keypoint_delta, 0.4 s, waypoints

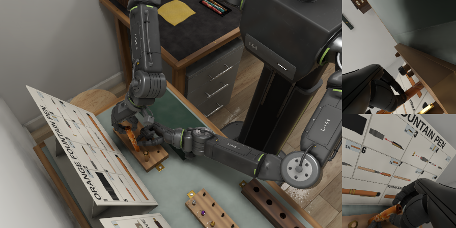R -123 763 489, 14 99 2, -99 14 -1, 14, tips 11 25 104, 20 52 105, 4 52 104, -8 34 49, -18 33 45. L -98 848 495, -90 14 -40, 41 0 -91, 0, tips 13 -36 103, 14 -47 105, 6 -37 57, -9 -35 51, -18 -33 46. Base. Camera 917, 0 81 58, 100 0 0

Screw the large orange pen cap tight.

R501500500485501537511499463t500496500i500506500m500505501r500500503l500500502 L495500497501499499501500499t501497499i501507498m500500500r500500499l500500499 B500500500
